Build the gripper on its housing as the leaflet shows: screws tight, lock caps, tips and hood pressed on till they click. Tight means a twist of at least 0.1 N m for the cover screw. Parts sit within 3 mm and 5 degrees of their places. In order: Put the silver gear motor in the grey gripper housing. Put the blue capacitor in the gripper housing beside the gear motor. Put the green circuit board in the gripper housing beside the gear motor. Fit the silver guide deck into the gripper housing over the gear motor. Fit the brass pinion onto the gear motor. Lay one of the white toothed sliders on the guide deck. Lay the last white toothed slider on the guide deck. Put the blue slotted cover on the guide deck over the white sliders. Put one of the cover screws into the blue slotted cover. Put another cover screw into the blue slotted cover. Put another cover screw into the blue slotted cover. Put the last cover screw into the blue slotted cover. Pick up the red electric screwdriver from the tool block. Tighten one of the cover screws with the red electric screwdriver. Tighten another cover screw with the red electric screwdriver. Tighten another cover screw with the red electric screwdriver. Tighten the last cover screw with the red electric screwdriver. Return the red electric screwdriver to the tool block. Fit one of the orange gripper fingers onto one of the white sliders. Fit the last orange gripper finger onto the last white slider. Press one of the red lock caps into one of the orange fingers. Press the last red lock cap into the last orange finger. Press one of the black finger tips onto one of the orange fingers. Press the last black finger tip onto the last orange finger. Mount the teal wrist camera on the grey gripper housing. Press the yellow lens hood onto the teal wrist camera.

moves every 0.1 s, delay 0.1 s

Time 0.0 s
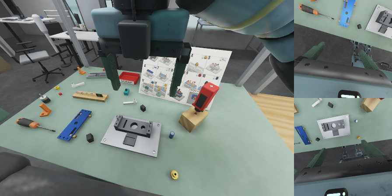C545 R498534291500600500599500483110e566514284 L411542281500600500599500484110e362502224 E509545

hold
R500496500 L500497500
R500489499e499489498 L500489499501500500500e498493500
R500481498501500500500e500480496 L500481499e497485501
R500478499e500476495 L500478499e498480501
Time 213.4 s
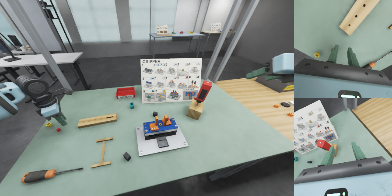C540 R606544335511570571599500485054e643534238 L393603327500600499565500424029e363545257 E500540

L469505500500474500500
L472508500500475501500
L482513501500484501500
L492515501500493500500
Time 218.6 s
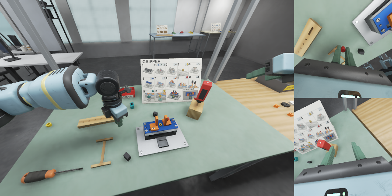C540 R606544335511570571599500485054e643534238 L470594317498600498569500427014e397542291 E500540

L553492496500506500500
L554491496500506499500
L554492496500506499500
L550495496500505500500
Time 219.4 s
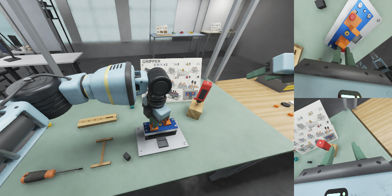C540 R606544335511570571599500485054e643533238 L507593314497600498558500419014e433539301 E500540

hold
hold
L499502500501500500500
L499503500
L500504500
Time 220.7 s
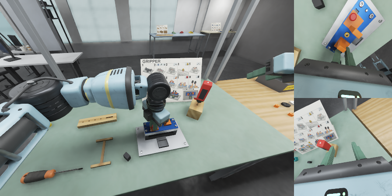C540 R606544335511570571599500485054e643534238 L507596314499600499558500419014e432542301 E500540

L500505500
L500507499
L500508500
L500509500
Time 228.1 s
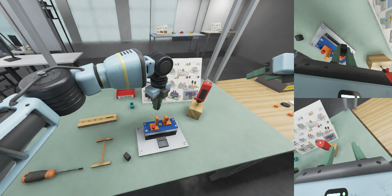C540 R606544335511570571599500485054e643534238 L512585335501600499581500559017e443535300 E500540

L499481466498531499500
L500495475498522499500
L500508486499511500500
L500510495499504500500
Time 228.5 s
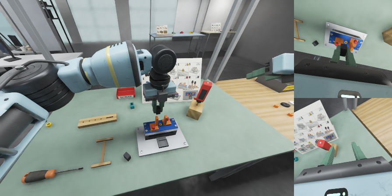C540 R606544335511570571599500485054e643534238 L511578321502600496598499521017e437532300 E500540

hold
hold
hold
L500501499501500501500
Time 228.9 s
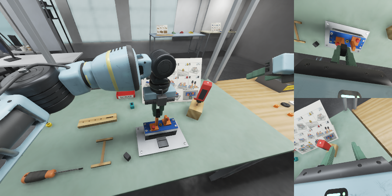C540 R606544335511570571599500485054e643534238 L511581320502600495598499517017e437533300 E500540

L500503498
L500504498
L499504499
L500504500
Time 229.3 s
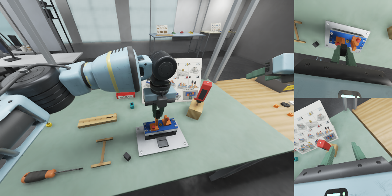C540 R606544335511570571599500485054e643534238 L511582319501600496598500517017e437534300 E500540

L500504500
L500504500
L500504500
hold
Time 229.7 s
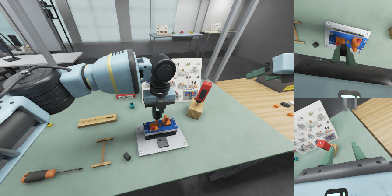C540 R606544335511570571599500485054e643534238 L511583319501600496598500517017e436534300 E500540

L500503500
L500503500500500500500
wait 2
L500500500
L500497501
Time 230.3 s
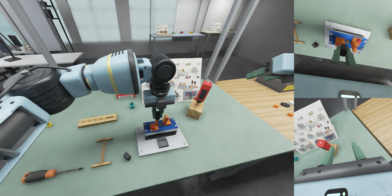C540 R606544335511570571599500485054e643534238 L511583319501600497598500518017e436535300 E500540

hold
hold
L500501500
L500503500
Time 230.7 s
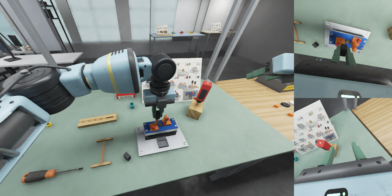C540 R606544335511570571599500485054e643534238 L511583319501600497598500518017e436534300 E500540

L500505500
L500504500
hold
L500504500
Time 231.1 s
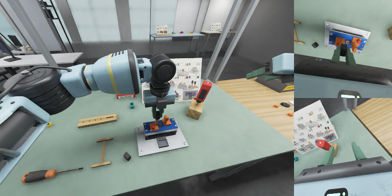C540 R606544335511570571599500485054e643534238 L511583320501600497598500518017e436535301 E500540

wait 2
L500501500
L500498500
L500497500
L500498500500499500500
L500501500
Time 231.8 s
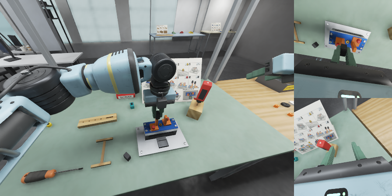C540 R606544335511570571599500485054e643534238 L511583319501600497598500518017e437534300 E500540

L500503500
L500504500
L500504500
hold
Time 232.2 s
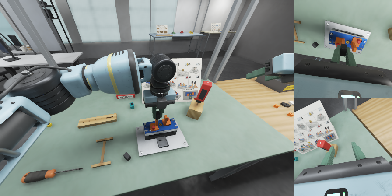C540 R606544335511570571599500485054e643534238 L511583319501600497598500518017e437535300 E500540

hold
hold
L500501500
L500498500
L500497500
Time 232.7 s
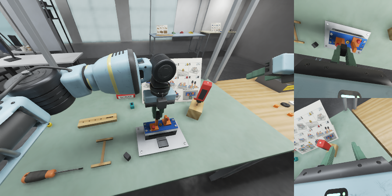C540 R606544335511570571599500485054e643534238 L511583320501600497598500518017e437535300 E500540

hold
L500501500
L500504500
L500505500e500499500
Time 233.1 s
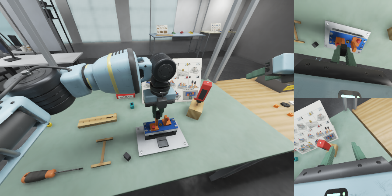C540 R606544335511570571599500485054e643534238 L511583320501600497598500518017e437535300 E500540

L500504500
hold
hold
L499500500
L499497500
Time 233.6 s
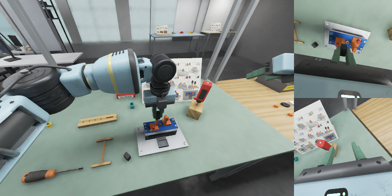C540 R606544335511570571599500485054e643534238 L511583320501600497598500518017e437534300 E500540

hold
hold
L500501500
L500503500
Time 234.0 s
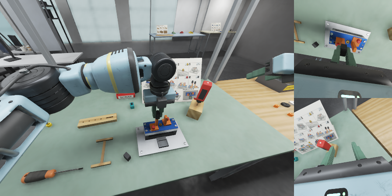C540 R606544335511570571599500485054e643534238 L511583319501600497598500518017e436534300 E500540

L500504500
L500504500
hold
hold
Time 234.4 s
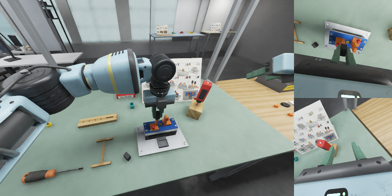C540 R606544335511570571599500485054e643534238 L511583320501600497598500518017e436534300 E500540

L500505500
L499505501
hold
L500500500
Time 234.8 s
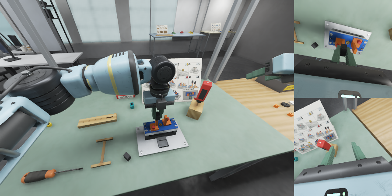C540 R606544335511570571599500485054e643534238 L511585320501600497598500518017e436535300 E500540

hold
hold
L500504500
L501509499500501500500
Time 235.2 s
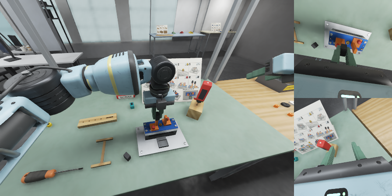C540 R606544335511570571599500485054e643534238 L511585320501600497598500518017e436535300 E500540

L501512499
L500514499
L499515499
L500516499
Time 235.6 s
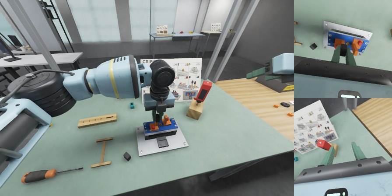C540 R606544335511570571599500485054e643534238 L511589320501600497598500518017e436537301 E500540

L500512499
L500511499
L500507499
L500504499499500500515
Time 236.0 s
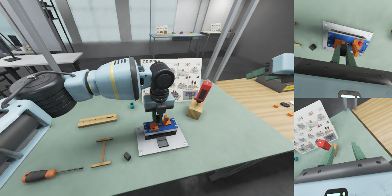C540 R606544335511570571599500485054e643534239 L511590320501600498598499518017e436538301 E500540

L500503499
L500503499499500500500
L500499500499500500486
L500497500
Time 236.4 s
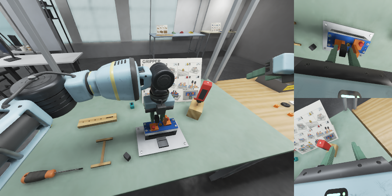C540 R606544335511570571599500485054e643534238 L511590319501600497598500518032e436538301 E500540

hold
hold
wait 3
L500500500500500500507
hold
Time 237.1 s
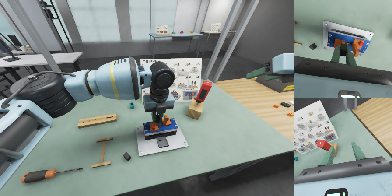C540 R606544335511570571599500485054e643534238 L511590319501600496598500518018e436538301 E500540

hold
hold
L500495500
L500485500
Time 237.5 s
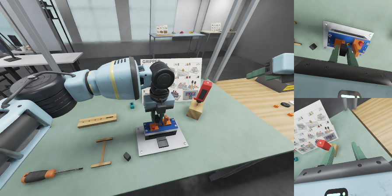C540 R606544335511570571599500485054e643534238 L511589319501600496598500518025e436538301 E500540

L498476499500502500500e498483498
L496472497500507500500
L493479494501515500507
L488494489500526500500
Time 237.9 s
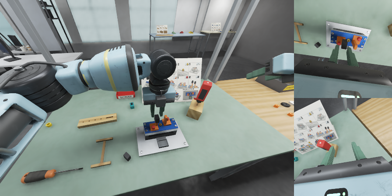C540 R606544335511570571599500485054e643534238 L510579318501600497600500510025e436532300 E500540

L484504487500533500500
L483507486500535500500
L483507486500535500500
L483507486500534500500e481504498
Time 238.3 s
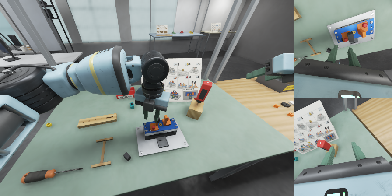C540 R606544335511570571599500485054e643534238 L503580312499600497592500461032e429534300 E500540

L483508486500534500500
L483508486500535500500
L483509486500536500500
L483508486500535500500
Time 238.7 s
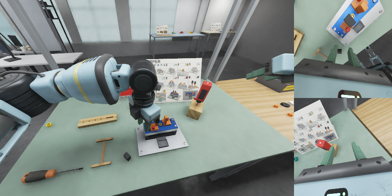C540 R606544335511570571599500485054e643534238 L496584306499600498560500420032e421537299 E500540

L483508486500535500500
L483507486500535499500e481505495
L483508486500535499500e483505495
L484509486499535500500e483506495
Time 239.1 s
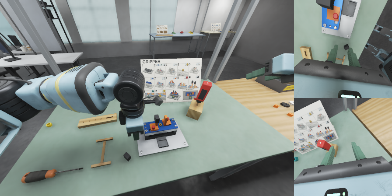C540 R606544335511570571599500485054e643534238 L488587300499600500510500401032e413540297 E500540

L485511486499535500500
L485513485500535499500
L485522486500532499500
L487532488500528500500
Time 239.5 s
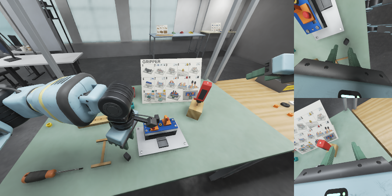C540 R606544335511570571599500485054e643534238 L481593294500600500459500409032e405544295 E500540

L491535492500520500500
L496531497500510500500
L498521500
L499509500
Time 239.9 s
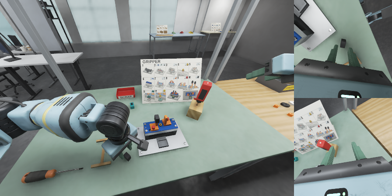C540 R606544335511570571599500485054e643534238 L478607291500600500437500422032e401553293 E500540

hold
hold
hold
L501511500500499500500
L502521499500498500500e502509500
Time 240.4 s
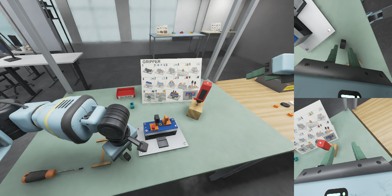C540 R606544335511570571599500485054e643534238 L478608291500600500438500422032e401554292 E500540

L501524499
L500520500
L499512500
hold
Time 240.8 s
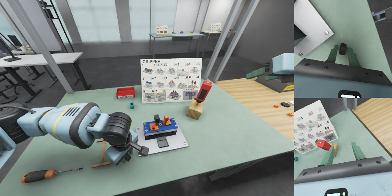C540 R606544335511570571599500485054e643534238 L478617291500600500439499421032e401558292 E500540

L500501500
L500500500500500500468
L500500500
hold
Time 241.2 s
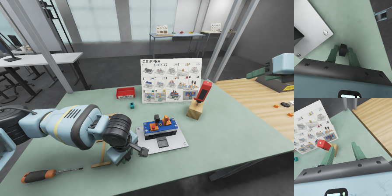C540 R606544335511570571599500485054e643534238 L478618291500600500439500421028e401559292 E500540

hold
L500498500
L501488500
L501477500
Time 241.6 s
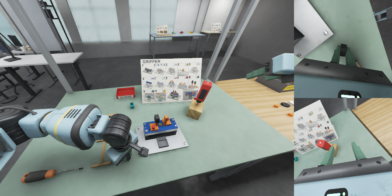C540 R606544335511570571599500485054e643534238 L478618291500600500439500421017e401559292 E500540

L501473500
L501477501
L501486501
hold
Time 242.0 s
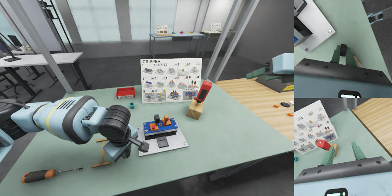C540 R606544335511570571599500485054e643534238 L478608291500600500439500421017e401553293 E500540

hold
hold
L501489499
L503478500500501500500
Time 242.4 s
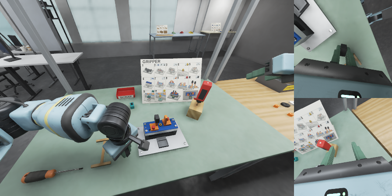C540 R606544335511570571599500485054e643534238 L479606291500600500439499421017e402553293 E500540

L511469507500505500500
L520465515500510501500e521477510
L529469522500515501500e531478512
L535476526500518501500e537485512
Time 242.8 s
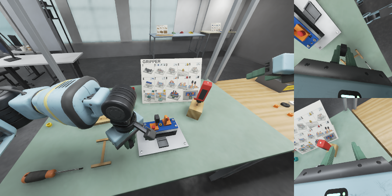C540 R606544335511570571599500485054e643534238 L485592296499600500431499428017e407546296 E500540

L538479527500518500500e540487510
L540478527501519500500
L538478526501519500500
L537478525501519500500
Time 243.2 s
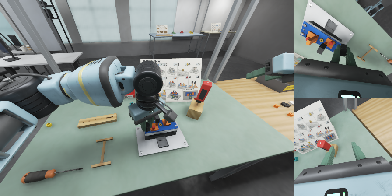C540 R606544335511570571599500485054e643534238 L502583307498600500413498450017e424539300 E500540

L537478525502519500500
L536481524502518500500
L530494521501515500500
L522508516501511500500
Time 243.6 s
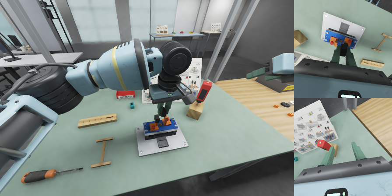C540 R606544335511570571599500485054e643534238 L517574317498600501403498476017e443534300 E500540

L512517509501506500500
L504519504501502499500
L500512501
hold
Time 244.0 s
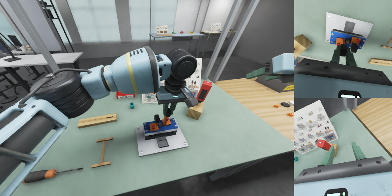C540 R606544335511570571599500485054e643534238 L522580321498600502401499484017e449537300 E500540

hold
hold
L499501500
L498502500500499501500
L498504500e499497500
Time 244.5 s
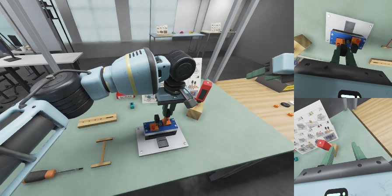C540 R606544335511570571599500485054e643534238 L522581321498600502401499483017e449537300 E500540

L500504500
L500504501
L500504501
L499505500
